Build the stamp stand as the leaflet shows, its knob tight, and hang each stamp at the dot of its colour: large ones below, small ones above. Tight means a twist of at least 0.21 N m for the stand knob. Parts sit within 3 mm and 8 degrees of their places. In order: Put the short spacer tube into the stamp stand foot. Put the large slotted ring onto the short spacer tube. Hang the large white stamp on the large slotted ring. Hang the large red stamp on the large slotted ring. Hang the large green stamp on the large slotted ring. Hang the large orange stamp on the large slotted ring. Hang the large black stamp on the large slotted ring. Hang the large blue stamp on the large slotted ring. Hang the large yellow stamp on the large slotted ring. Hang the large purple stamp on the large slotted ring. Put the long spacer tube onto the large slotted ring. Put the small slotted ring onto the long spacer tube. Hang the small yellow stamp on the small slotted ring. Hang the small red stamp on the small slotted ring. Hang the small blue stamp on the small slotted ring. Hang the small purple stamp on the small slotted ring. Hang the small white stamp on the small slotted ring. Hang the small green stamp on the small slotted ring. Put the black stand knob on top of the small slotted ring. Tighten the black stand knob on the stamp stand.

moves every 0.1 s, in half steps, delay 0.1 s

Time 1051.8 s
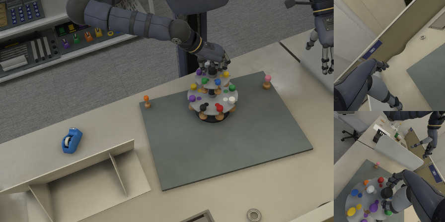C551 R520701462502600502596497526041t515519624i524574625m506575625r490540566l479539560e421644473 L601685448500600500479500598096t515512623i521394624m504394625r487393622l472396602e637678529

R502500500500396500500
R502500499500392500500
R502500500500392500500e598514469
R502500500498392501500e605498475
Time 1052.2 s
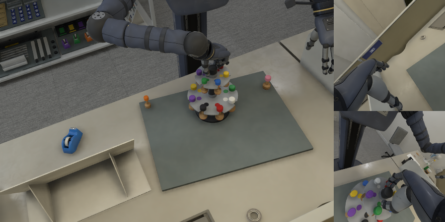C551 R520701463501600504548496587041t515519624i524574625m506575625r490540566l479539560e438652466 L601685448500600500479500598096t515512623i521394624m504394625r487393622l472396602e637678529

R502500500498392501500e605482483
R502500500498392501500
R502500499498402501500e587470497
R500500500497418503500e571446503
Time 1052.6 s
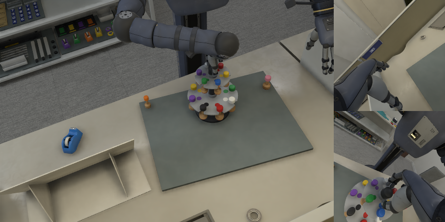C551 R520701463500600504480496598041t515519624i524574625m506575625r490540566l479539560e454650463 L601685448500600500479500598096t515512623i521394624m504394625r487393622l472396602e637678529

R498498500497446503500e546454505
R500498500498476501500
hold
hold
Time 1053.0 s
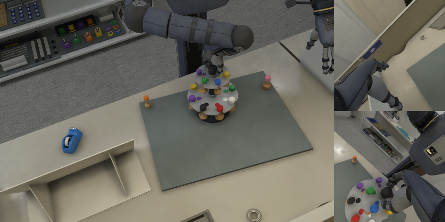C551 R520700463497600502449497586041t515519624i524574625m506575625r490540566l479539560e464643464 L601685448500600500479500598096t515512623i521394624m504394625r487393622l472396602e637678529

Rt500501500m500499500
Rt500505500i500496500m500495500
hold
Rt500505500i500496500m500495500
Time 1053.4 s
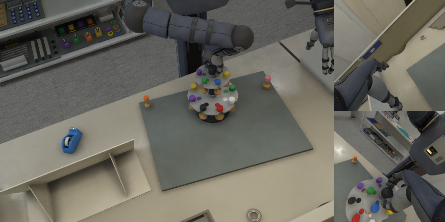C551 R520700463497600502449497586036t515521624i524572625m506572625r490540566l479539560e464643464 L601685448500600500479500598096t515512623i521394624m504394625r487393622l472396602e637678529

Rt500505500i500496500m500495500
Rt500504500i500496500m500495500
Rt500505500i500496500m500495500
Rt500501499i500501500m500499499
Rt500509498i500497499m500496498r500500499l500501499
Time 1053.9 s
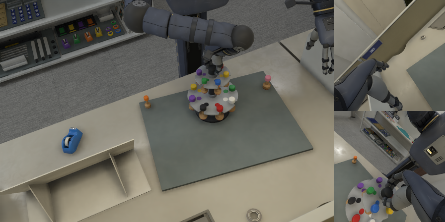C551 R520700463497600501449497586027t515525625i524568625m506567626r490540566l479539560e464643464 L601685448500600500479500598096t515512623i521394624m504394625r487393622l472396602e637678529

Rt501516496i499494499m500493497r500500497l500500497
Rt502521494i499491498m499490496l501500497
R498500501500520500500r500500497l501500497
R498500501500554500500i499491497m499489496r500500497l501501497e466502498
R498500501500580498500t502520494
